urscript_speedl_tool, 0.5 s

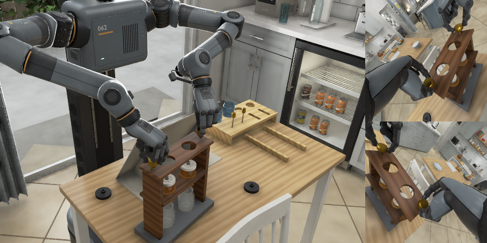R -63 620 831, -1 100 0, 96 1 -29, 13, tips 17 25 124, 25 65 125, 6 45 64, -14 43 56. L 85 623 1009, 2 100 -3, -31 3 95, 13, tips 16 -25 123, 25 -65 125, 6 -45 64, -14 -43 57. Base. Camera 937, 2 51 86, 100 -3 0

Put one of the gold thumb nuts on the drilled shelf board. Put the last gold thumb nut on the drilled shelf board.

speedl(in_tool([0.000, 0.000, 0.000, 0.00, 0.00, 0.00]), a=5) # right
rq_move(255) # right
set_thumb([-0.002, 0.000, -0.001]) # right
set_index([0.000, 0.000, 0.000]) # right
set_middle([0.000, 0.000, 0.000]) # right
set_ring([0.000, 0.000, 0.000]) # right
speedl(in_tool([0.002, 0.002, 0.008, 0.00, 0.00, 0.00]), a=5) # left
rq_move(255) # left
set_thumb([0.000, 0.000, 0.000]) # left
set_index([0.000, 0.000, 0.000]) # left
set_middle([0.000, 0.000, 0.000]) # left
set_ring([0.000, 0.000, 0.000]) # left
set_base([0.000, 0.000, 0.000])
